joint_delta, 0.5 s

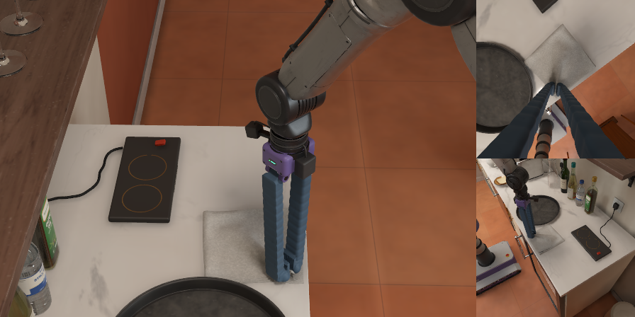R joints 50 41 106 0 33 -5, 463 -518 938, -1 1 -100, -71 -71 0, 5. Torso joints 266. Camera 508 482 2085, 3 -75 -66, -100 -3 -1

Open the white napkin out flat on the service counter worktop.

R484488462500550516502
